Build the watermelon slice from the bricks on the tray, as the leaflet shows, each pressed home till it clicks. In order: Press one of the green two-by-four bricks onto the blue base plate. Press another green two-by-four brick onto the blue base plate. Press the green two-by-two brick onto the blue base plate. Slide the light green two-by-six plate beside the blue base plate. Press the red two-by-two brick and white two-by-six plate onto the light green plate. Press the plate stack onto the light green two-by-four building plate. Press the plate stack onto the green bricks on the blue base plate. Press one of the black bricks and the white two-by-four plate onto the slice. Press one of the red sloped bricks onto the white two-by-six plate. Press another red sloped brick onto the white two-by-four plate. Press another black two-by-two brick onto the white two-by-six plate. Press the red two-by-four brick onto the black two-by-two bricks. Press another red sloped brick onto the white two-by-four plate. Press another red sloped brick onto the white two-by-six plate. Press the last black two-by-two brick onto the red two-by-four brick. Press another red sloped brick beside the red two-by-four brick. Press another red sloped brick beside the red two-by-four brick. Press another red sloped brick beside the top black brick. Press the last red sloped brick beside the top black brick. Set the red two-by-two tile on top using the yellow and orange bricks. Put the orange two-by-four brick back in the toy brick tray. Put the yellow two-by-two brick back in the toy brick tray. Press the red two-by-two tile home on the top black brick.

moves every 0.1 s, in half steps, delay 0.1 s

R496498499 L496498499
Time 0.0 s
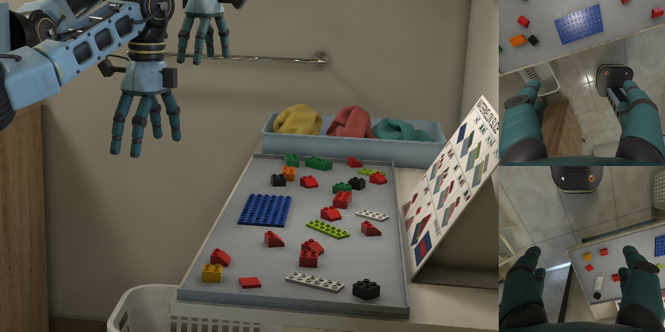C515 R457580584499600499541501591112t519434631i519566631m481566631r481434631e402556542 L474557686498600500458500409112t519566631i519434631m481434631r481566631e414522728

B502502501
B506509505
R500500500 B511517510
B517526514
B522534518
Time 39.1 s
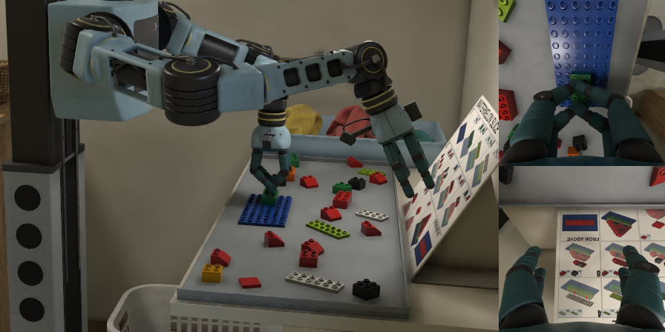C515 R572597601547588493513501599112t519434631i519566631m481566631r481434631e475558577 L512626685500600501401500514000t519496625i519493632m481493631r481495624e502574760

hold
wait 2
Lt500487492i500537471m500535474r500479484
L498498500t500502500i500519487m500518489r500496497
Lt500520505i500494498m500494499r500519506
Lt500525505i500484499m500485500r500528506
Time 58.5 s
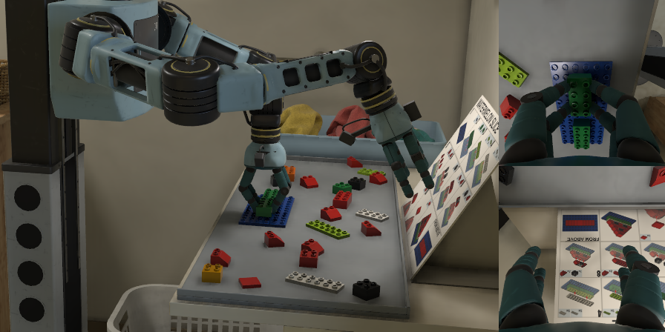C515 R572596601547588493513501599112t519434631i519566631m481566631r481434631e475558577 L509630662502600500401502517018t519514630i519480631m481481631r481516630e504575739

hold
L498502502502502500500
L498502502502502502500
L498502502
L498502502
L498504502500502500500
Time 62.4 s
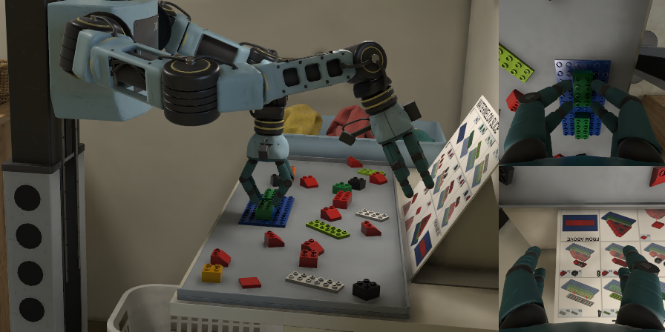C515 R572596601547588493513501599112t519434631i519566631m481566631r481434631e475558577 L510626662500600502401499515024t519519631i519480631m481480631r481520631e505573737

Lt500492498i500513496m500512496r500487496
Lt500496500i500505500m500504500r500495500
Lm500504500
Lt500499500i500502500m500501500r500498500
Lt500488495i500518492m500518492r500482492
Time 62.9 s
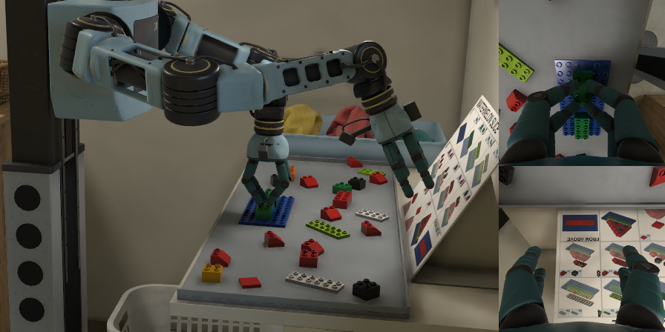C515 R572596601547588493513501599112t519434631i519566631m481566631r481434631e475558577 L510626662500600502401499515007t519512631i519488631m481488630r481511631e505573737

Lt499500500i500501500m500499500r500499500
Lt500494498i500509496m500508497r500491496
Lt500504502i500494503m500496503r500505502
L498500502m500497502
L498502502r500505502
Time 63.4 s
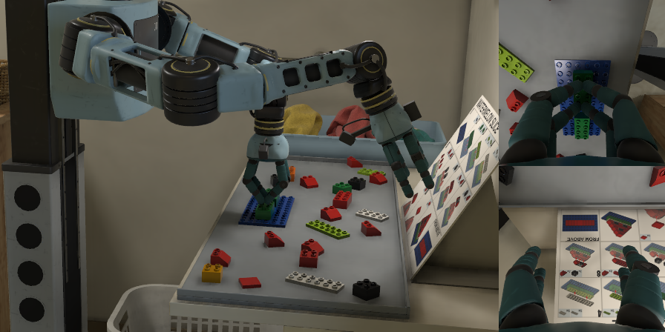C515 R572596601547588493513501599112t519434631i519566631m481566631r481434631e475558577 L510626662500600502401499515000t519509630i519493629m481492630r481507629e505573737

L498506502
L498508502
L498508502
L498510502
L498512502
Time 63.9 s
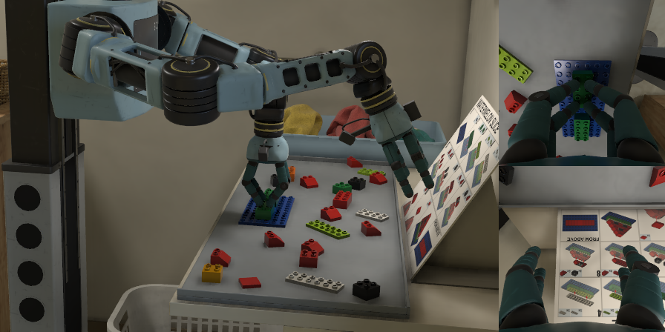C515 R572596601548588493513501599112t519434631i519566631m481566631r481434631e475558577 L510627662499600502401499515006t519511631i519489631m481489631r481510631e505574737

L498516502
L500518502
L500520502
L500522502
L502524502t500499500i500504499m500504499r500498500
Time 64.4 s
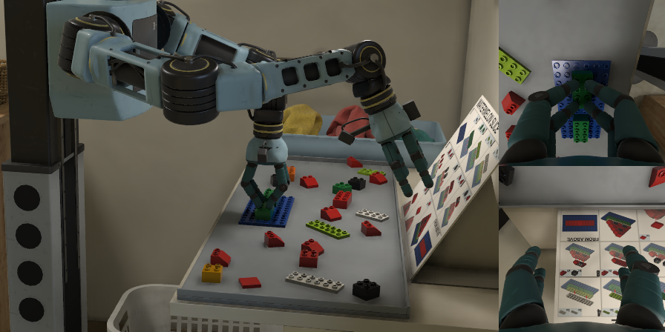C515 R572596601548588493513501599112t519434631i519566631m481566631r481434631e475558577 L509628662499600502401499515007t519511630i519488631m481488631r481511630e505574737

L502524500t500496499i500511496m500510497r500493498
L498520502t500492497i500514494m500514494r500487495
Li500514494
L498520502
L498520502500500500500
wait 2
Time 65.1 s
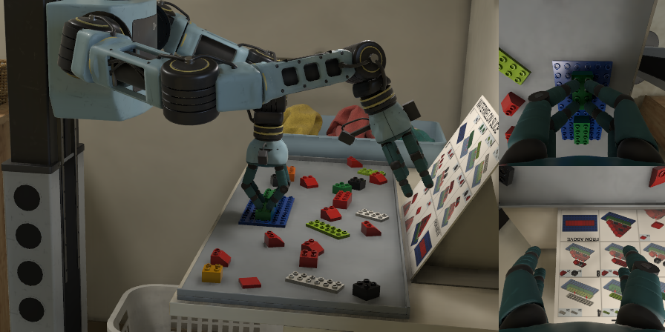C515 R572596601548588493513501599112t519434631i519566631m481566631r481434631e475558577 L510629662500600501401500515006t519511630i519489631m481489631r481511630e505574737

L498512502
L498504502
L498494502e498504502
L498486502
L498484502
hold
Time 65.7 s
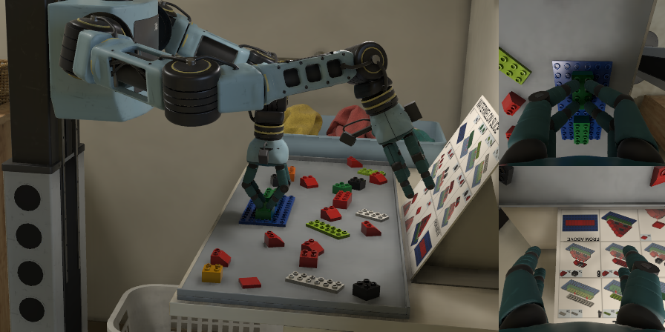C515 R572597601547588493513501599112t519434631i519566631m481566631r481434631e475558577 L510628662499600502401499515006t519511631i519489631m481489631r481511631e505575737

Lt500493497i500512495m500512495r500489495
Lt500494497i500511495m500511495
Li500511496m500510496r500490496
Lt500494498i500510496r500491496
Li500511496m500511496r500490496
Lt500493497i500512495m500512495r500489495
L499494504t500496498i500509496m500509496r500492496
L499488508t500508500i500494499m500495499r500506499
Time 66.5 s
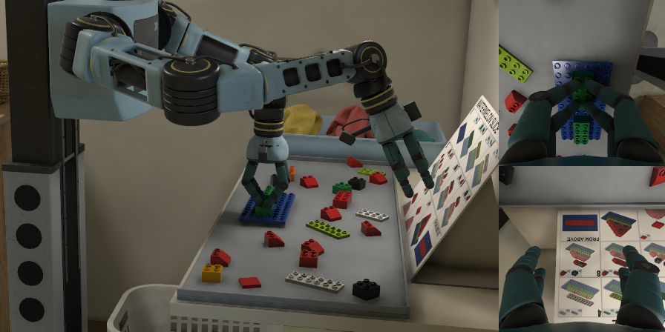C515 R572596601547588493513501599112t519434631i519566631m481566631r481434631e475558577 L510627662500600502401499515006t519511631i519490631m481489631r481511631e505574737

L502480512t500522501i500478501m500479501r500521501
L504470518t500525501i500472501m500473501r500526501
L505468520t500520501m500476501r500523501
L504470518t500510499
L502478514i500494499m500494499
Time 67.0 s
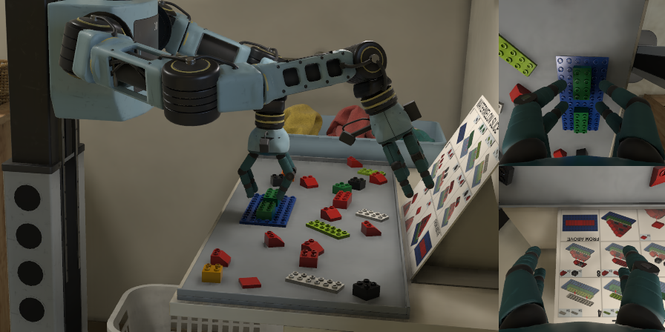C515 R572596601547588493513501599112t519434631i519566631m481566631r481434631e475558577 L510623664500600501401500515051t518534632i519468632m481468632r481532632e506572740

hold
Lr500501500
hold
hold
hold
L512500517500506500500
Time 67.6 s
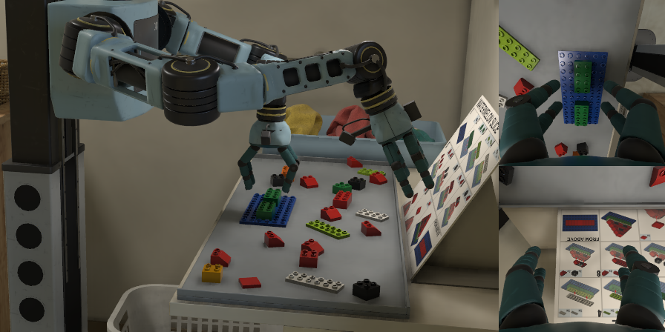C515 R572596601547588493513501599112t519434631i519566631m481566631r481434631e475558577 L511620665500600502401499515060t518538631i519462631m481462631r481538631e506571741

L529500533500512500500
L552502558500522500500
L571502577500530500500
L583502590500534500500
L589502595500536498500
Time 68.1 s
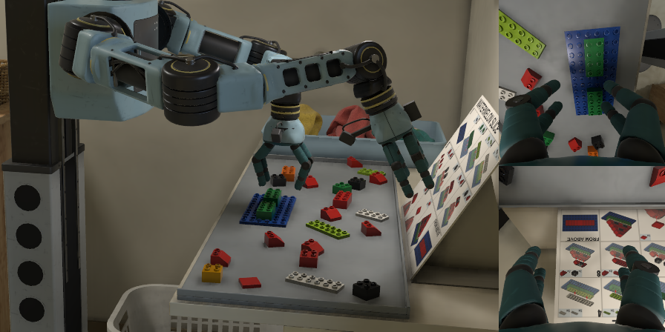C515 R572596601547588493513501599112t519434631i519566631m481566631r481434631e475558577 L520620675500600502404499528060t518538631i519462631m481462631r481538631e506570748

L589502595500538498500
L589504595500538500500
L587504595500538500500
L587502595500538500500
L585502596500538498500
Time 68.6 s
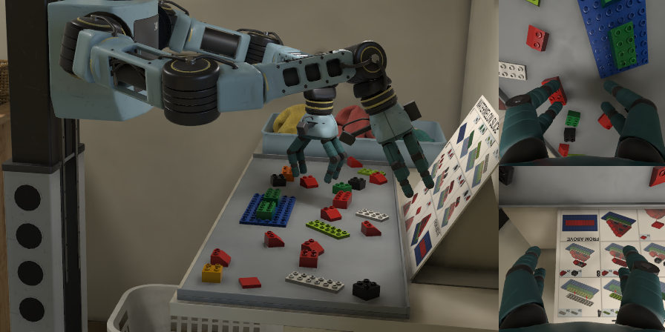C515 R572596601547588493513501599112t519434631i519566631m481566631r481434631e475558577 L539621694500600501415499553060t518538631i519462631m481462631r481538631e504566761

L583500592502536498500
L569502580502532498500
L552502560502524498500e503470510
L531500538
L515498518500506498500
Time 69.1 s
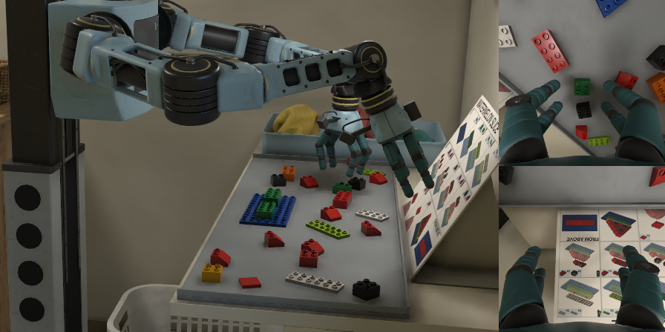C515 R572596601547588493513501599112t519434631i519566631m481566631r481434631e475558577 L554622710500600501429500571060t518538631i519462631m481462631r481538631e503563768

L503498508
L498498502500502500500
hold
hold
hold
hold
